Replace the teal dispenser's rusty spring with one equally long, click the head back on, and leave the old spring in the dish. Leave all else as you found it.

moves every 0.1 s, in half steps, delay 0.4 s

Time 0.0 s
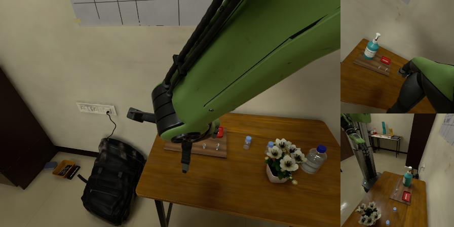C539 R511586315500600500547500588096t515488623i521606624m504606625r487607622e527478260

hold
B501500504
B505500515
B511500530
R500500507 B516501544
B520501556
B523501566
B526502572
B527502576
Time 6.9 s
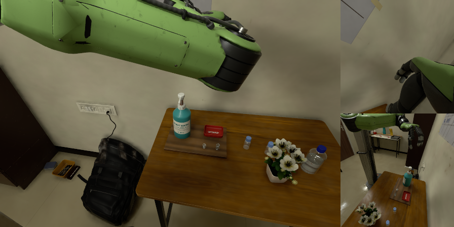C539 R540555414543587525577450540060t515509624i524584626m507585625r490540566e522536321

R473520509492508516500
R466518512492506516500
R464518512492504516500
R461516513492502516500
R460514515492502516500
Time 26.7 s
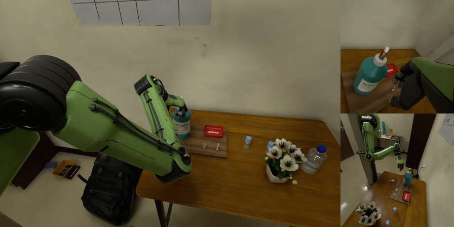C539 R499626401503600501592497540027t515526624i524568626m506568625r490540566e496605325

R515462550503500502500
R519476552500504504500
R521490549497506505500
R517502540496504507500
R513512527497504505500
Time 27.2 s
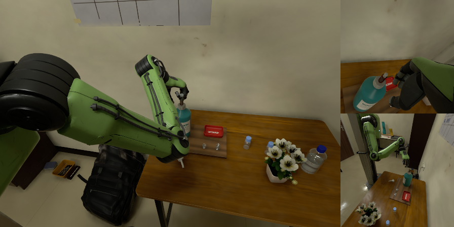C539 R502613412505600504589494545028t515526624i524569626m506568625r490540566e495601338

R507520514
R504526505500498500500
R502530501
R500532500500496500500
R498532499500496500500
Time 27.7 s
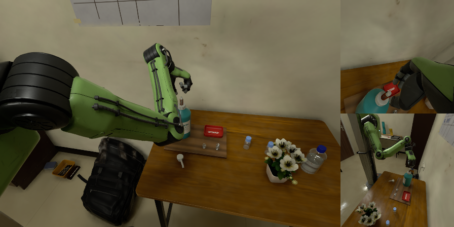C539 R506612423500600500591500541028t515526624i524569626m506568625r490540566e492599347

R498528499
R500526500500496500500
R498522499
R498516499
R500512500502498501500
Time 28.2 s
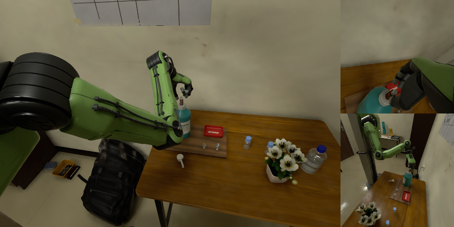C539 R506620423500600500590500544028t515526624i524569626m506568625r490540566e491601343

hold
hold
R500498500500500500500
hold
hold
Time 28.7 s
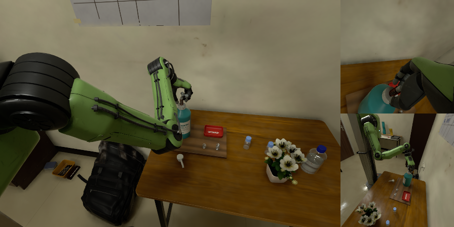C539 R506625423500600500589500546028t515526624i524569626m506568625r490540566e491603341

hold
Rt500506500i500494500m500495500
hold
Ri500494500m500495500
Rt500504500i500494500m500495500
Rt500504500i500494500m500495500
Rt500504500i500493500m500495500
Rt500499500i500493500
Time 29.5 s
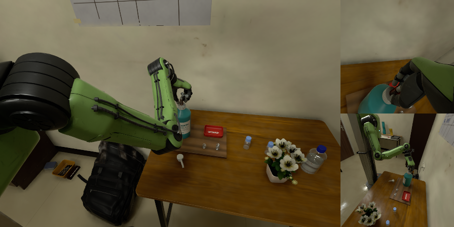C539 R506625423500600500589500546017t515531624i524563626m506564625r490540566e491603341

Rt500504499i499497499m500498499
Rt501510497i499497498m500497498r500500497
Rt501510497i499499498
Rt501507498m500498499r500500497
R498500499r500500497
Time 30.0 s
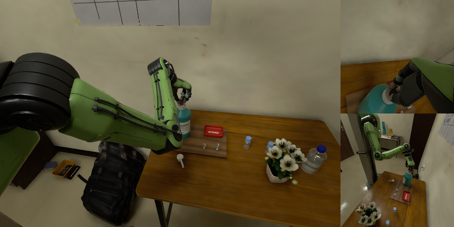C539 R506625423500600500589500546010t515532625i524556627m506559626r490540566e491603341

Rt500505499
Ri499496499r500500497
hold
Rt500506498r500501498
hold
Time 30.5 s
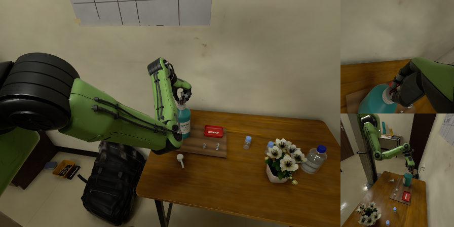C539 R506625423500600500589500546009t515534624i524558626m506559626r490540561e491603341

R500498500r500501499
R500494500m500497498r500501499
R500490500500502500500
R500486500
R500484500500502500500
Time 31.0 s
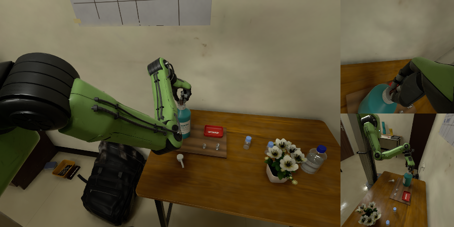C539 R506625423500600500589500546009t515534624i524557626m506559625r490542559e491603341

R500484500
R500484500500502500500
R498484499t500507498m500497499
R498482499500502500500r500500499
R500482500500502500500
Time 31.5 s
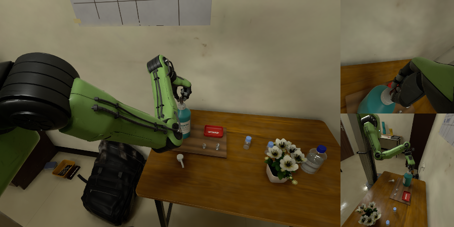C539 R506622423500600500590500545009t515534624i524557626m506559625r490542558e491602343

R500482500500502500500
R500484500500502500500t501507498m500496499
R499484502r500501499
R499484502500502500500
R500484500t500508498i499496498
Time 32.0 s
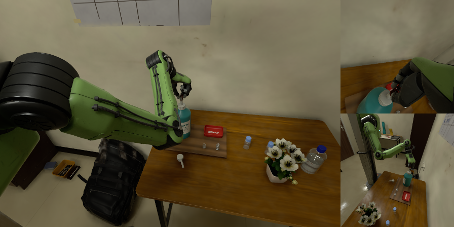C539 R506617423500600500590500543009t515534624i524557626m506560625r490542557e492600344

R500486500
R500488500
R498490499500502500500
R498492499
hold
